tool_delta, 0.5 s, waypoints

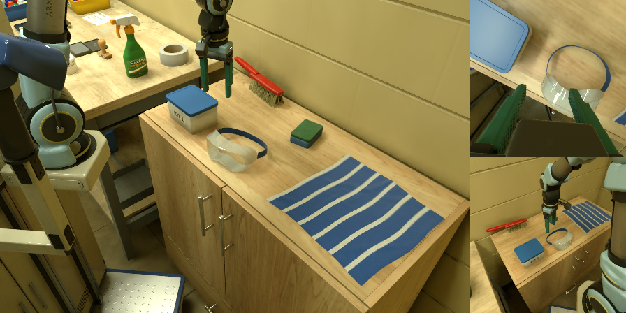R -51 527 895, -1 100 0, 90 1 -43, 58. Camera 688, 0 65 76, 100 1 0

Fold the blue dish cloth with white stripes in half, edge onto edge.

R466623512500500513495
